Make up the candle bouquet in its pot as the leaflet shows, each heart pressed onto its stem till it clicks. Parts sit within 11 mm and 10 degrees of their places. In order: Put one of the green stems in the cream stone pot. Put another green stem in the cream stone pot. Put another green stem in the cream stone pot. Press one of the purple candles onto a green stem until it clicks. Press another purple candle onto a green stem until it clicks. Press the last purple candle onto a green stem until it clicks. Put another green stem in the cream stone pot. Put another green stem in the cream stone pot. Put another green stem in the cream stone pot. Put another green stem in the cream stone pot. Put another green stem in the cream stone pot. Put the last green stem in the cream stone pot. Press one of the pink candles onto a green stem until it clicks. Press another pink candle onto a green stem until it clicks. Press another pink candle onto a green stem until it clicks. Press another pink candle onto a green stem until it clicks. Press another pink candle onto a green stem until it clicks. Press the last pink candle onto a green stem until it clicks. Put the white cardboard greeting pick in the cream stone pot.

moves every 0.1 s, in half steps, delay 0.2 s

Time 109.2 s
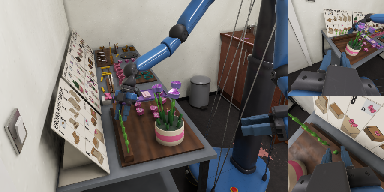C528 R465641456473582449412501548030e542564529 L568600379412534533535500594030e632588439

hold
R500500500500500500495
hold
R502498500500500500495
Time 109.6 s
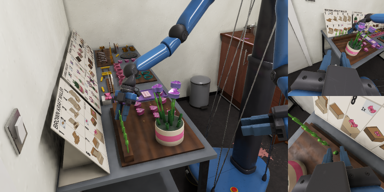C528 R465641456473582449412501548020e542564529 L568600379412534533535500594030e632588439

hold
R500500502500500500495
hold
R500498500500500500497
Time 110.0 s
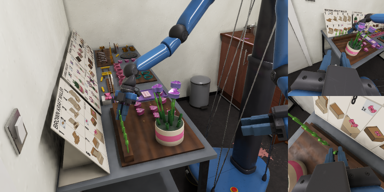C528 R465641456473582449412501548011e542564529 L568600379412534533535500594030e632588439

hold
R500500500500500500497
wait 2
R502490500
R502480500
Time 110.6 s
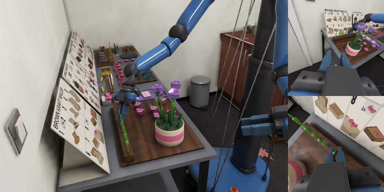C528 R465641456473582449412501548011e542564529 L568600379412534533535500594030e632588439

R502470500
R502462500
R500458502
R502456502
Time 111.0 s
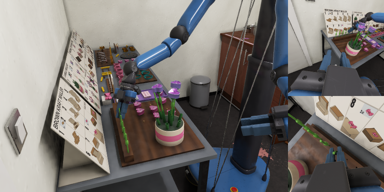C528 R465636456473582449412501548011e544567531 L568600379412534533535500594030e632588439

R510458508
R523462517498500502500
R543474531498498504500
R559486538498498504500
